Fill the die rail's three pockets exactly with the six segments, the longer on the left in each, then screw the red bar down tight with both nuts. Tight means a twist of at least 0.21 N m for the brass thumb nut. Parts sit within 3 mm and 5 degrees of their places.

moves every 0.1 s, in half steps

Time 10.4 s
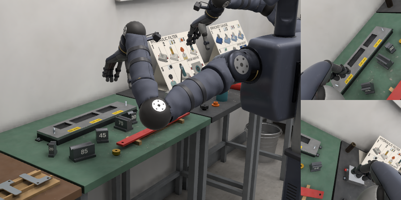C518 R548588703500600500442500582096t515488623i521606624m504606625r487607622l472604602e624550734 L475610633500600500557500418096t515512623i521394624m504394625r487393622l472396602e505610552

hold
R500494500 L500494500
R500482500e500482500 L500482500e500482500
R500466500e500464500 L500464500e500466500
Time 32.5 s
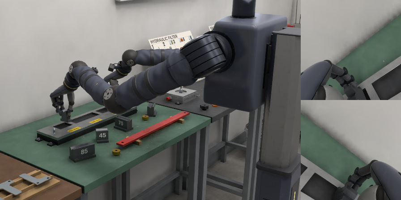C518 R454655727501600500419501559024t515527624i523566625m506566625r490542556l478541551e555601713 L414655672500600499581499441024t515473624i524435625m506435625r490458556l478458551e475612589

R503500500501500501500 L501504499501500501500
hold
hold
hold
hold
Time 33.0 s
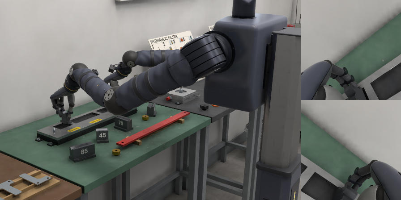C518 R454656727500600500419500559024t515527624i523566625m506566625r490542556l478541551e555602713 L414656672500600500581500441024t515473624i524435625m506435625r490458556l478458551e475613589

R503494497 L503496497
hold
hold
hold
R501492499501498501500 L501500499
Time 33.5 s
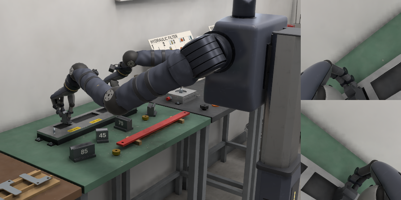C518 R455655727500600500419500559024t515527624i523566625m506566625r490542556l478541551e556602713 L414655672500600500581500441024t515473624i524435625m506435625r490458556l478458551e475613588

R501490499504496502500 L504504499499500501500
R503496500 L506506500
R503504500 L504508502
R504510502 L501510501
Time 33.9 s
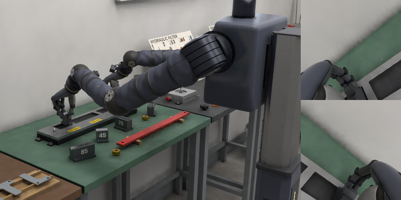C518 R455655727499600502418498558024t515527624i523566625m506566625r490542556l478541551e556602714 L415657672499600499581500441024t515473624i524435625m506435625r490458556l478458551e476614589

R503510500t502533487r500501500 L501510501
R504508502 L503510500
R504504502 L504506502
hold
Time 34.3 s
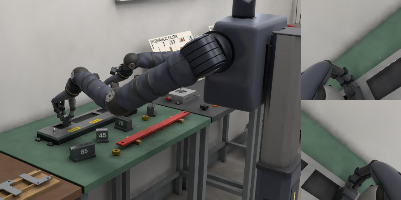C518 R455658728499600502418498558024t515527624i523566625m506566625r490543556l478541551e557603713 L415660672499600499581500441024t515473624i524434625m506434625r490458556l478458551e477614589

L503498500
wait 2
R503502500t501518495i500491498m500492497
Rt500499500i500499500m500499500
Rt500499500i500502500m500501500
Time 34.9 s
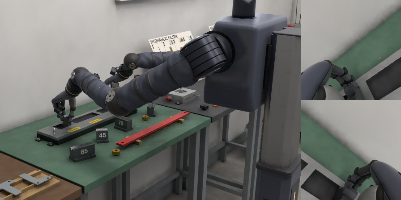C518 R455658728499600502418498558025t515526624i523566625m506566625r490543556l478541551e557603713 L415660672499600499581500441024t515473624i524434625m506434625r490458556l478458551e477614589

R503498500t500497500i499503500m500503500
R504480499500498500500t500497500i499504500m500504500
R511462500500496500500t500492500i500508500m500508500r500499502l500499501e512480519
R538456500500488500500t500491500i501511500m500511500r500499504l501497503
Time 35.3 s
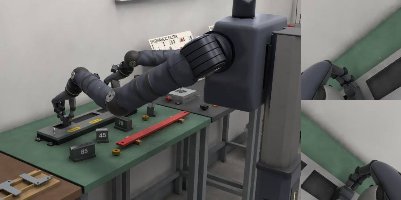C518 R456654728499600502418498557035t515522624i523571625m506571625r490542557l478541551e558601715 L415660673499600499581500441024t515473624i524434625m506434625r490458556l478458551e477614589

R567468498500480500500i501507500m500507500l501498505
R588488500499474499500t500497500r500499506
R599506500496470498500r500499505
R600514499496468498500r500499505l500501503
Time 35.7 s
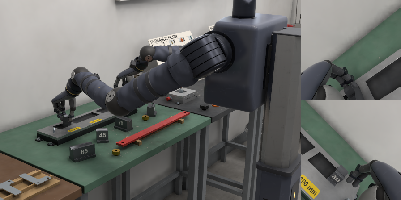C518 R473651728499600502409499541049t515515624i523579625m506579625r490541563l479539556e577600724 L415660673499600499581500441024t515473624i524434625m506434625r490458556l478458551e477614589

R602514497497468500500r500500502
R596514497499470499500r500500502l500500502e597478521
R589512498499472499500l500500502
R569510498497478500500
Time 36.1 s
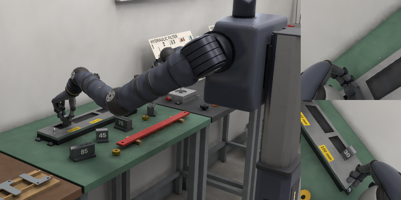C518 R494653728500600501402499520049t515515624i523579625m506579625r490540566l478539559e597596729 L415660673499600499581500441024t515473624i524434625m506434625r490458556l478458551e477614589

R550508497497484500500
R526504498
R508500500499498499500
hold
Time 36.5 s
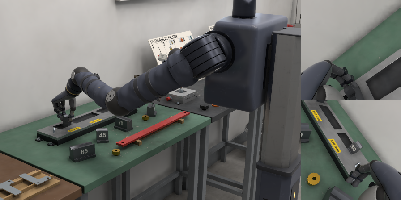C518 R500655727500600500401500513049t515515624i523579625m506579625r490541566l478540560e604594729 L415660673499600499581500441024t515473624i524434625m506434625r490458556l478458551e477614589

hold
R501522499t500504500i500496500m500496500 Lt502474492i498514496m499513495
R500544500t500505500i500495500m500495500 Lt500491498i499505499m500505499
R500548500i500495500 L501500499t500501500i500499500m500499500
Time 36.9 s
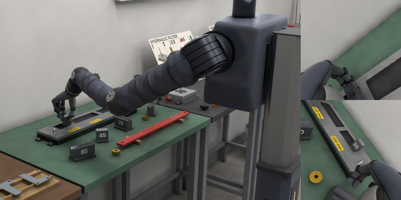C518 R500659727500600500401500513043t515518624i524576626m506575625r490541566l478540560e603596729 L415660673499600499581500441025t515474624i524434625m506434626r490458556l478458551e477614589

R500534500t500504500i500495500m500495500 L501498499t500502500i500498500m500498500
R501522499t500504500i500495500m500495500 L501490499t500503500i500497500m500497500
R501512499i500495500m500495500 L501480499t500504500i500496500m500496500
Rt500504500i500495500m500495500 L502470496t500510500i500489500m500489500r500500503l501502502
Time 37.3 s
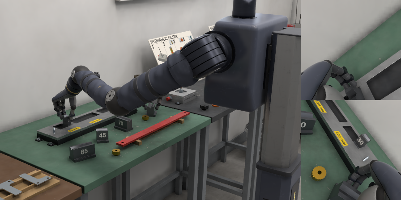C518 R500665727500600500401500513032t515522624i523570626m506570625r490541566l478540560e602599728 L415658673499600499581500441031t515477624i524430626m506430626r490458556l478458551e476614589

Rt500504500i500495500m500495500 L502466493i500491500m500491500r500501504l500501503
Rt500504500i500499500m501500500 L505462487t500506500r500502507l500501504
R500500500t500504500m500501500 L509460480500502500500r500500504l500501503
Rt500507499i500495499m500496499r500500499 L514468471500504500500r500500504l501503504
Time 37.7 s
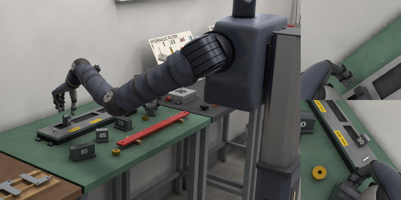C518 R500665727500600500401500513028t515525625i524568626m507568625r490541566l478540560e602599728 L416650670499600499580500441049t515485624i524422626m506422626r490459562l478460555e475614586

Rt501519494i499488496m499489496r500500497l501500498 L517476459500506500500r500500502l501502503e490512452
Rt503531488i498481494m499483493 L518488452500508500500t500499500r500500502l501501503e492516445
Rt503533487i497481494m499483493r500500497l501500497 L518498450499508499500r500500502e496520443
Rt504534486i497481494m499483493r500500497 L521504450499506499500
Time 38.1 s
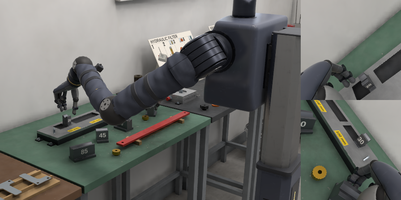C518 R500665727500600500401500513024t515527624i524566625m506566625r490540563l479540557e602599728 L420647660499600499577501437048t515485624i524421626m506421626r490459565l479462559e473618574

R500494500r500500497l501500498 L521506450501506499500r500501501l500499501
R500478500r500500497l500500498 L521508450501508499500
R494456497r500500497l500500498 L520510448499508499500
R478432491501504501500 L521508447499506499500
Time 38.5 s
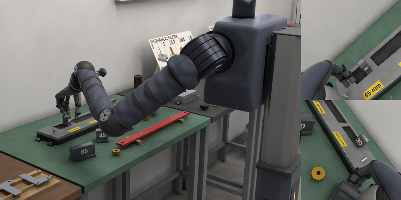C518 R500662728500600500401500513024t515527624i524566626m506566625r490540560l479540555e603598728 L425648650499600499574500433048t515485624i524421626m506421626r490460566l479461560e474622562

R461422482500508500500r500501497l500501498 L521506447501506499500
R437440471500514500500 L521508447500508500500
R418466465500518500500e418508492 L520508448499508499500
R408486461500520500500t503533486r500501499l500501498e406518482 L520508448500508497500
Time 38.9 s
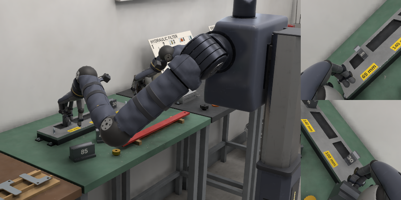C518 R488650722500600500403501522024t515527624i524566626m506566625r490541557l478541553e591598728 L429650638499600499570500429048t515485624i524421626m506421626r490460566l479461560e477624550

R406492462501520501500e402518475 L520508448501508499500
R409496459501520501500e402514469 L523508448500506500500
R409494459501522501500r499501499 L523506448500506500500
R408494458501522501500 L523508448499508499500
